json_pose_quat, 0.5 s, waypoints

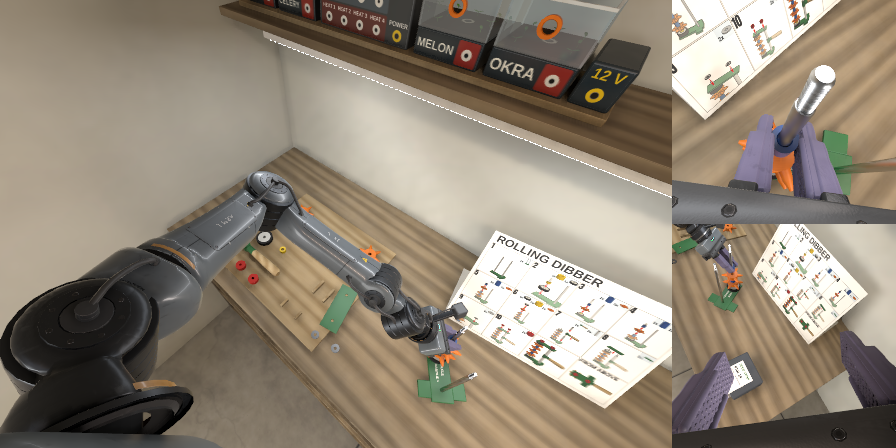R 542 -398 553, 30 66 -69, 94 -10 32, 94. L 537 75 132, 59 -39 -71, -55 -84 0, 21. Base. Camera 200 63 838, 32 52 -79, 85 -53 0
{"right": {"position": [0.542, -0.398, 0.553], "rotation": [0.134, -0.641, -0.658, -0.372], "gripper": 0.094}, "left": {"position": [0.537, 0.075, 0.132], "rotation": [0.108, 0.885, -0.265, 0.366], "gripper": 0.021}, "base": [0.000, 0.000, 0.000]}

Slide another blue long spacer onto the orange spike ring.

{"left": {"position": [0.537, 0.076, 0.111], "rotation": [0.108, 0.885, -0.265, 0.367], "gripper": 0.038}}
